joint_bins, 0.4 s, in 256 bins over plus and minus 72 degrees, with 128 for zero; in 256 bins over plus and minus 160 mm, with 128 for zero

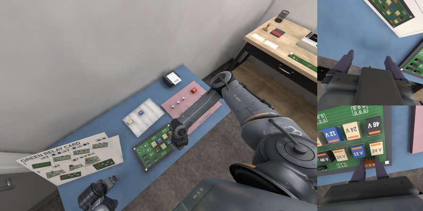R joints 60 42 -119 118 -52 -42 -19, 221 -190 903, 1 0 -100, -5 -100 0, 30. L joints -27 5 -5 124 14 -98 2, 276 250 960, 0 0 -100, 17 -99 0, 94. Torso joints 626. Base. Camera 209 -38 1738, 34 -27 -90, -61 -79 0

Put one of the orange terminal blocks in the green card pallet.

127 127 128 126 130 128 126 57 128 128 128 128 128 128 128 255 128 128 128 128
